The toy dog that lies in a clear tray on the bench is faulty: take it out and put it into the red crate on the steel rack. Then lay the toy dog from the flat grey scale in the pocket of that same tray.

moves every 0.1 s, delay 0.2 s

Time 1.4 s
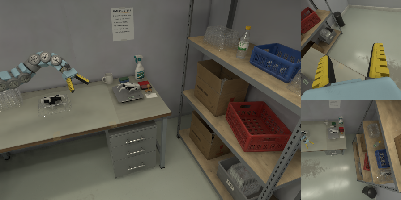C534 R393663528566560455444500417092e300646539

hold
B500498500
B500494500
B500489500
B500483500
B500477500
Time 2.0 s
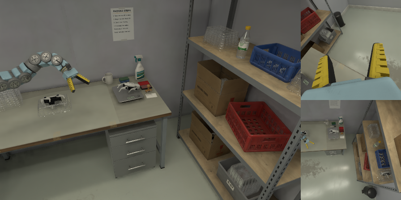C534 R395663529566560455444500417092e302646540

B500471500
B500466500
B500462500
B500457500
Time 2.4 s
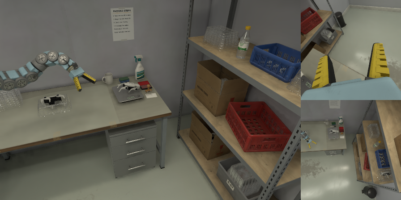C534 R407663533567560455444500417092e314646544

B500452500
B500448500
B500444500
B501441500
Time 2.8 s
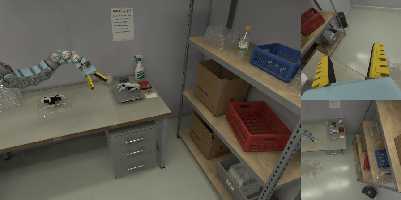C534 R427663540567560455444500417092e334646551

B501438500
B500435501
B500433501
B500431500
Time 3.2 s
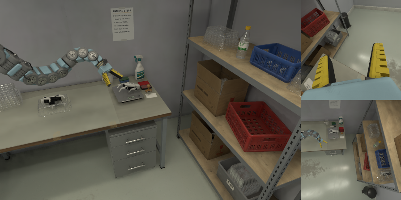C534 R453663549567560455445500417092e360646560

B500429500
B500428500
B500428500
B500428500
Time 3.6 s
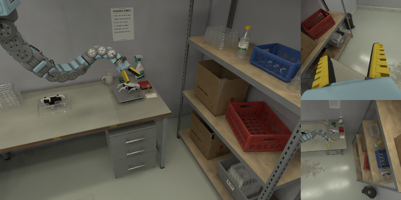C534 R483663559567560455445500417092e389646570

B500428500
B500429500
B500431500
B500433500
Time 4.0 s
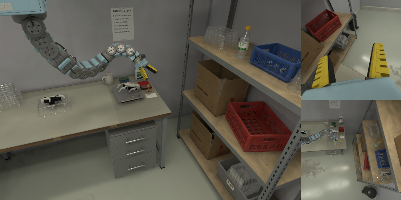C534 R513663570567560455445500417092e420646580

B500434500
B500437500
B500440501
B500443501
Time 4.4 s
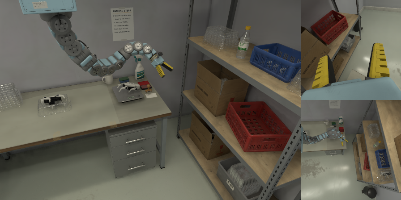C534 R538663578567560455445500417092e441646588

B500446500
B500451500
B500456500
B500460500
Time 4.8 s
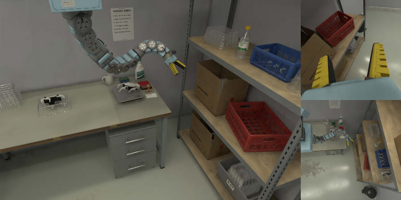C534 R561663586567560455445500417092e465646596

B500465500
B500470500
B500475500
B500481500
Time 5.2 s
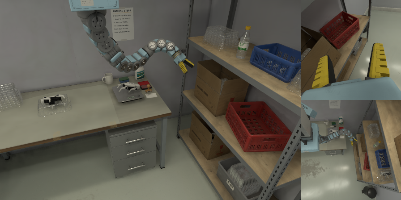C534 R578663592567560455445500417092e485646603

B500487500
B500492500
hold
hold
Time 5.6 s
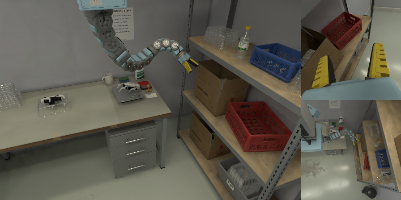C534 R585663594567560455445500417092e491646605

hold
hold
hold
R500503500
R500509500e500509500
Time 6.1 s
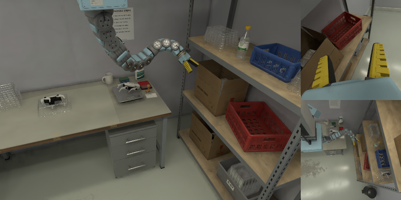C534 R585663594567560455445500417092e491646605

R500517500e500517500
R500523499e500522499
R500524500e499522499
R500522500e499521499
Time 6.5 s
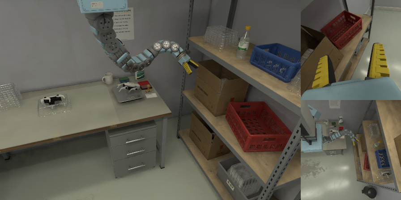C534 R585668594567560455445500417092e491650605

R500519500e500520500
R500519500e500520500
R500520500e500520500
R500520500e500520500
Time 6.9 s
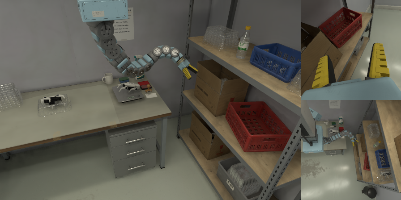C534 R585679594567560455445500417092e491662605

R500518500e500519501
R500512500e500516502
R500505500
hold
